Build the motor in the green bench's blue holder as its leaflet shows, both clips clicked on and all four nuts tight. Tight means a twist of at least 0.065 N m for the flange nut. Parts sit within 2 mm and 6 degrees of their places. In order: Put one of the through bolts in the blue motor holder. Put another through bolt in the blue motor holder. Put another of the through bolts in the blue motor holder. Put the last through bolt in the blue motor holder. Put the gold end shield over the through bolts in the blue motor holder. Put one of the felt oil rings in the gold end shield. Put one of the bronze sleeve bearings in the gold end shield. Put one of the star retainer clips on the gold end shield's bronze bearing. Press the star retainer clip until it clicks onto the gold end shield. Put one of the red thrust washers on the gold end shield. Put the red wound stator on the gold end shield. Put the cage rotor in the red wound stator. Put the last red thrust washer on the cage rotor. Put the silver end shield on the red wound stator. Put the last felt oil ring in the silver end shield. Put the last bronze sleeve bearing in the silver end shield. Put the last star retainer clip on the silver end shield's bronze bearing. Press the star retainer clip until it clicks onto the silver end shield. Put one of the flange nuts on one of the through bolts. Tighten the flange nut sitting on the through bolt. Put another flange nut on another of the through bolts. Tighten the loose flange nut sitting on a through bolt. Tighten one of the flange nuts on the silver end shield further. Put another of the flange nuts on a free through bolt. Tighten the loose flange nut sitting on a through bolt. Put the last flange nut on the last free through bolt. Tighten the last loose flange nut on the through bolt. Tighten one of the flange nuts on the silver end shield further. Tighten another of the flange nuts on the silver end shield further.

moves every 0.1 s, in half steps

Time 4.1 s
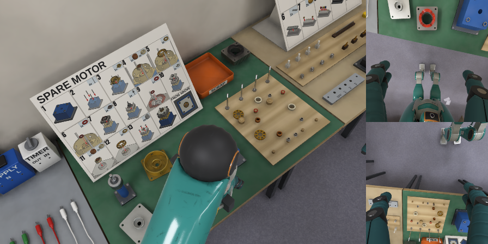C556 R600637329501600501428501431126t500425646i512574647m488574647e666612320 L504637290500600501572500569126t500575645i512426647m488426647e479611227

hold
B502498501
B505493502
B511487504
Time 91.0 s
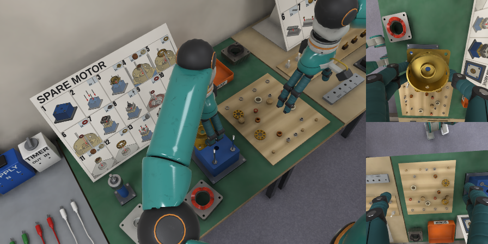C556 R567646366500600500417500444126t500425645i512574646m488574646e628622391 L503651347500600500445500584065t500544646i512462646m488462647e487611275

L571506504500496500500
L548510503
R500500500 L523508502500498497500
hold
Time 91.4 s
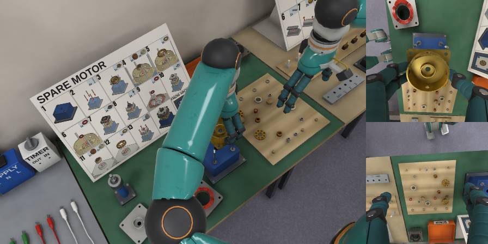C556 R567646366500600500417500444126t500425645i512574646m488574646e628622391 L512653348500600500443500582065t500544646i512462646m488462647e490610278

hold
L500500500
hold
L497500500
L491500498500502500500
L487500496
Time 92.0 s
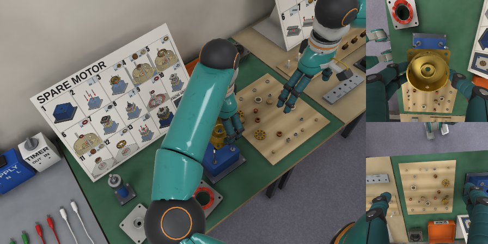C556 R567646366500600500417500444126t500425645i512574646m488574646e628622391 L511653347500600500444500583065t500544646i512462646m488462647e489611278

L487500496500502500500
L489502498500502500500
L496506499
L500508500
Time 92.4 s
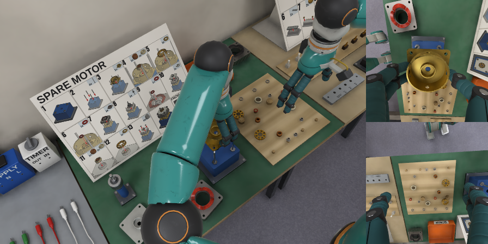C556 R567646366500600500417500444126t500425645i512574646m488574646e628622391 L509653347501600500445500583065t500544646i512462646m488462647e488611277

L500510500
L500510500
L500510500
L500508500
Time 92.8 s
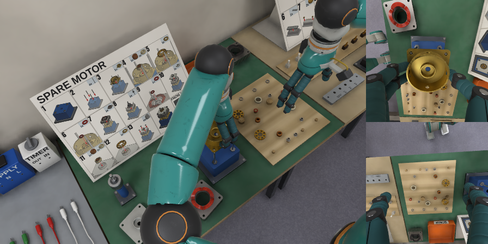C556 R567646366500600500417500444126t500425645i512574646m488574646e628622391 L509656347500600500445500583065t500544646i512462646m488462647e488612277

hold
hold
hold
L501516499
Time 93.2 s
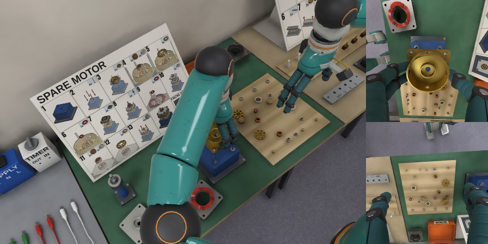C556 R567646366500600500417500444126t500425645i512574646m488574646e628622391 L509656347500600500445500583065t500544646i512462646m488462647e488613277

L501532499
L500540500
L501540501
L500542500
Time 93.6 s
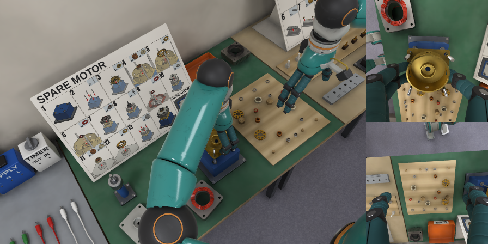C556 R567646366500600500417500444126t500425645i512574646m488574646e628622391 L509665347500600500445500583065t500544646i512462646m488462647e486617277

L500538500
L500530500
L500522500
L500516500
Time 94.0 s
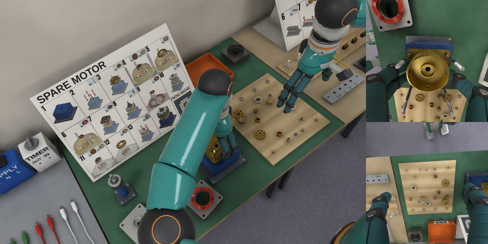C556 R567646366500600500417500444126t500425645i512574646m488574646e628622391 L509671347500600500445500583065t500544646i512462646m488462647e485620277

L500512500
L500506500
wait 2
Lt500493500i500506500m500506500
Lt500499500i500501500m500501500
Lt500501500i500499500m500499500
Lt500503500i500497500m500497500
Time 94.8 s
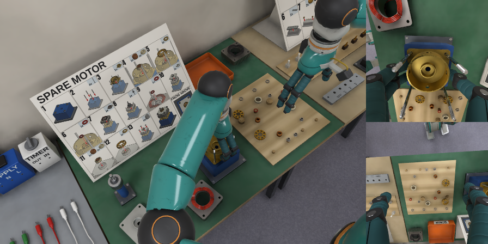C556 R567646366500600500417500444126t500425645i512574646m488574646e628622391 L509673347500600500445500583069t500546646i512460647m488461647e485621277

L500502500t500503500i500496500m500496500
Lt500508500i500490500m500489500
Lt500509500i500487500m500487500
Lt500506500
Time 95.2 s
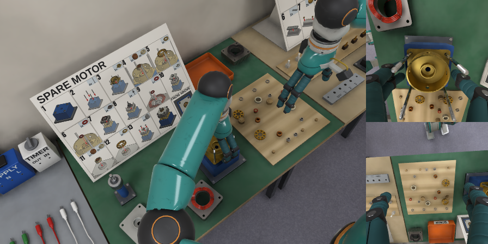C556 R567646366500600500417500444126t500425645i512574646m488574646e628622391 L509673347500600500445500583088t500554646i512449647m488449647e485621277

hold
Li500498500
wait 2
L500492500
L500482500
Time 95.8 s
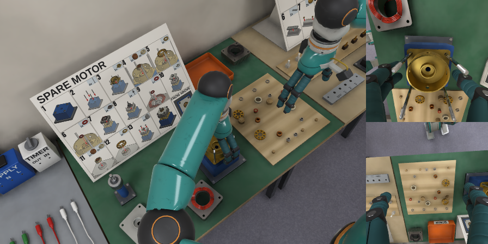C556 R567646366500600500417500444126t500425645i512574646m488574646e628622391 L509672347500600500445500583092t500555646i512446647m488446647e485621277

L500468500
L500456500
L500442500
L500432500
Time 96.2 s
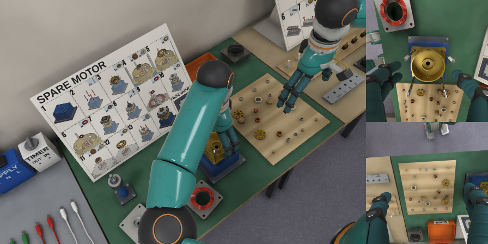C556 R567646366500600500417500444126t500425645i512574646m488574646e628622391 L509663347500600500445500583092t500555646i512446647m488446647e486616277

L501434501
L501444501
L500462500
hold
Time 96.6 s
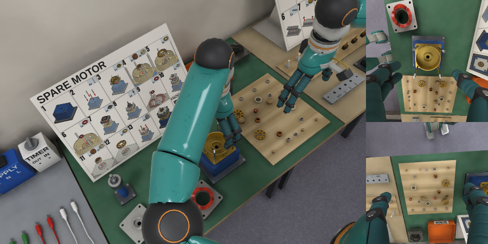C556 R567646366500600500417500444126t500425645i512574646m488574646e628622391 L509651347501600500445500583092t500555646i512446647m488446647e489610277

L500496500
hold
hold
R491518516t500509500i500491500m500491500e510494498 L469502480t500508500i500492500m500492500
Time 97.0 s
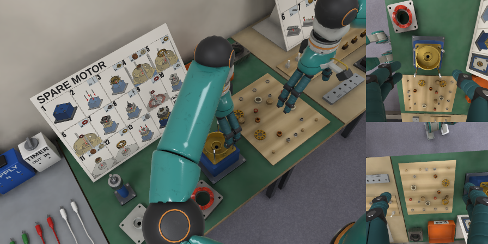C556 R567646366500600500417500444126t500425645i512574646m488574646e628622391 L509650347501600500445500583092t500555646i512446647m488446647e489610277

R480538531t500512500i500487500m500487500e514490496 L437502460t500516500i500484500m500483500
R474548538t500512500i500488500m500488500e513496498 L412500445t500518500i500482500m500482500
R474550541t500509500i500489500m500489500e501510501 L404500439m500487499
R474550544t500507500i500488500m500488500e496520504 L401498436
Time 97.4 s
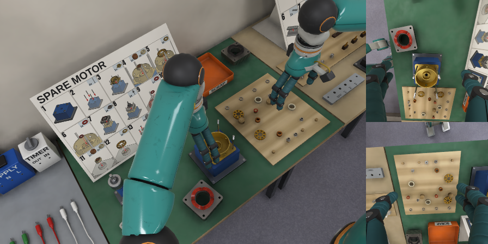C556 R562655374501600500417500444103t500439646i512559647m488559647e630622391 L492651336501600501445500583126t500574646i512427647m488427647e479611265

R474552544501498501500t500506500i500488500m500488500e490522505 L400500435i500499500
R474550544t500506500i500489500m500489500e493522505 L400500435
R473550543t500506500i500488500m500488500e490522505 L400500435499498501500
R473552543t500507500i500488500m500488500 L401500436
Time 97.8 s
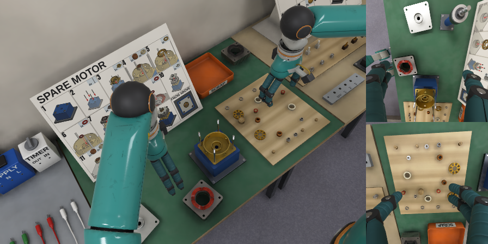C556 R556666384500600500418500443081t500446646i512545647m488545647e628627392 L471651321500600500444500583126t500575646i512426647m488426646e471613250

R474552541t500508500i500488500m500488500 L403498438
R474552541t500509500i500488500m500488500 L412500443
R474550541t500510500i500488500m500488500 L428500454
R475548540500498500500t500509500i500488500m500488500 L459500474
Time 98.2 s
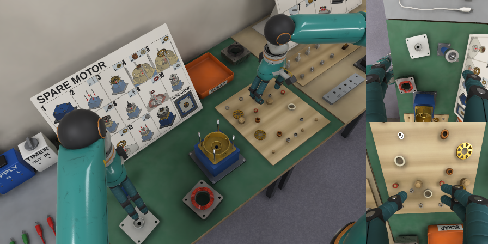C556 R550677393500600500418500443057t500457646i512531647m488531647e624633393 L452650309500600500444500583126t500575646i512426647m488426646e468614240

R479540535t500511500i500489500m500489500
R488524522501500501500t500512500i500494500m500494500
Rt500512500i500496500m500496500
Rt500513500i500498500m500498500
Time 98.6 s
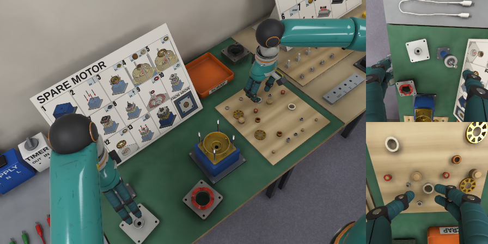C556 R547683398500600500418500443034t500470646i512521647m488521647e621636393 L450650308500600500444500583126t500575646i512426647m488426646e468614239

Rt500508498i500492498m500492498
Rt500504500i500499500m500499500
R500508500499500501500t500508497i500495498m500495498
R500520500496500504500t500502501i500503501m500503501
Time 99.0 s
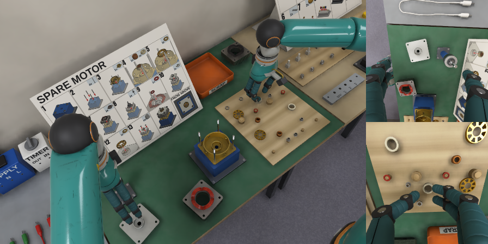C556 R547684398500600500418499443020t500479645i512517646m488517646e621636393 L450650308500600500444500583126t500575646i512426647m488426646e468614239

R500526500497500506500
R499522499t500498501i500503501m500503501
R499518499499500501500
R499516499
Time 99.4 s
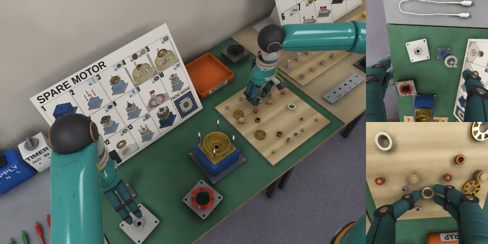C556 R547689397497600498418496443022t500480646i512519647m488519647e623638393 L450650308500600500444500583126t500575646i512426647m488426646e468614239

R500512500
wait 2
Ri500499500m500499500
R500504500t500504501i500495500m500495500
R500502500
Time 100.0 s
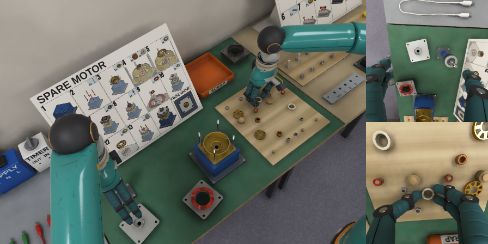C556 R547689398497600498418496443020t500481645i512518647m488518647e623638393 L451650308500600500444500583126t500575646i512426647m488426646e468614239

Rt500499500i500499500m500499500
Rt500501499i500499499m500499499
Rt500503499i500498499m500498499
hold
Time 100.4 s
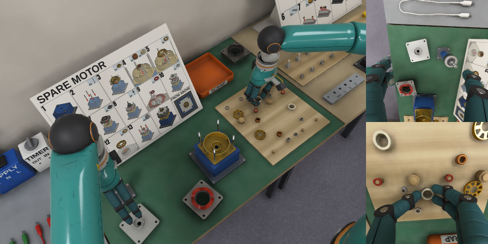C556 R547689398497600498418496443017t500481645i512516646m488516646e623638393 L450650308500600500444500583126t500575646i512426647m488426646e468614239

hold
Ri500498500m500498500
hold
hold
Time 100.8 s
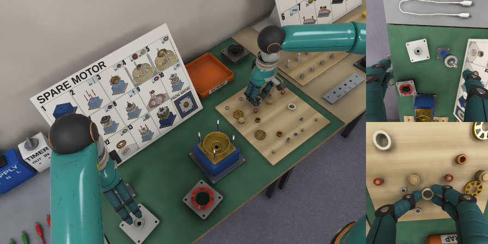C556 R547689398497600498418496443016t500482645i512516647m488516647e623638393 L450650308500600500444500583126t500575646i512426647m488426646e468614239

R499500499
hold
R500498500
hold
R500496500
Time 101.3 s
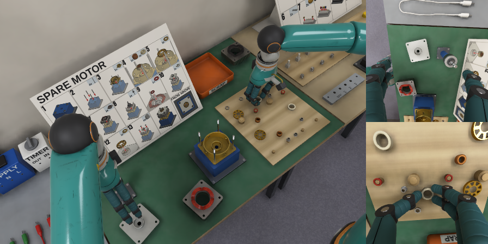C556 R547689398497600498418496443016t500482646i512516647m488516647e623638393 L450650308500600500444500583126t500575646i512426647m488426646e468614239

R500492500
R500488500
R500482500
R500474500
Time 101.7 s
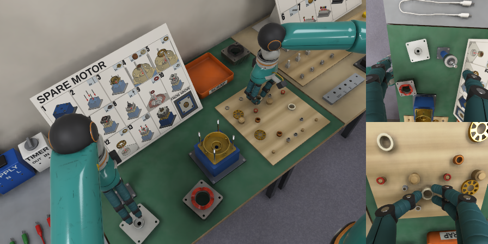C556 R547686397497600498418496443016t500482646i512516647m488516647e623637393 L450650308500600500444500583126t500575646i512426647m488426646e468614239

R500470500
R500480500
hold
hold
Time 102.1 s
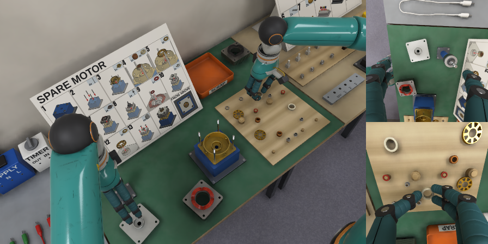C556 R547682397497600498418496443016t500482646i512516647m488516647e623636393 L450650308500600500444500583126t500575646i512426647m488426646e468614239

hold
R486482480
R469462459e466482499
R457450443e453480498
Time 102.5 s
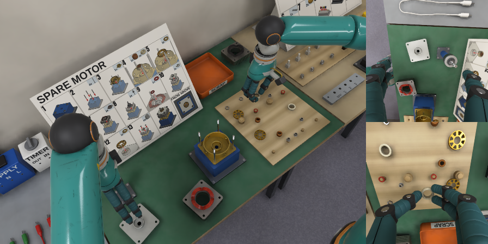C556 R543677392497600498418496443016t500482646i512516647m488516647e619634393 L450650308500600500444500583126t500575646i512426647m488426646e468614239

R451444438 Le501496499
R449440433
R449436433e436468488
R452442433e437456484
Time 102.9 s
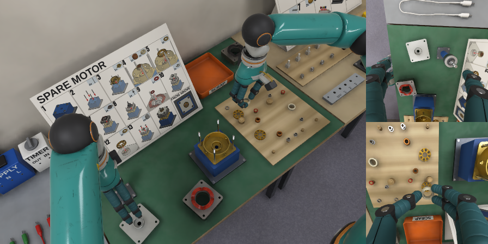C556 R532664377497600498418496443016t500482646i512516647m488516647e606629391 L450650308500600500444500583126t500575646i512426647m488426646e468613239

R449442433e441444479 Le500500500
R447448431e438452474
R445456427e436456470
R443474422e434462465
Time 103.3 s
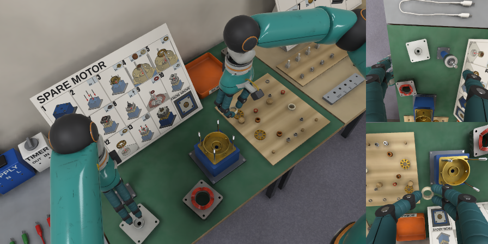C556 R521653362497600498418496443016t500482646i512516647m488516647e592619385 L450650308500600500444500583126t500575646i512426647m488426646e468613239

R440492423e431474463
R448526432
R459546444
R477560469
